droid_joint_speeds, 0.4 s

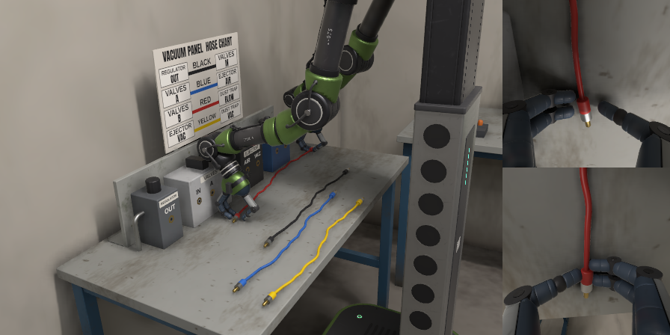R joints 19 22 43 -12 -103 -18, 460 -374 798, 1 0 -100, 100 0 1, 9, tips 0 -13 127, 12 12 130, -12 13 130. L joints 5 6 67 -3 -112 -5, 402 256 801, 1 0 -100, -100 -1 -1, 29, tips 0 24 129, 12 -22 131, -12 -22 130. Torso joints 788. Base. Camera -348 1298 1469, 51 -78 -37, -84 -53 -6

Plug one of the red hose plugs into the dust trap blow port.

[0.00, 0.01, -0.01, 0.00, 0.00, 0.00, 1.00, 0.000, 0.000, 0.000, 0.000, 0.000, 0.000, 0.000, 0.000, 0.000, -0.02, 0.02, -0.04, 0.01, 0.02, 0.02, 0.84, 0.000, -0.021, -0.004, 0.000, 0.013, 0.000, 0.000, 0.013, -0.001, 0.000, 0.000, 0.000, 0.000]
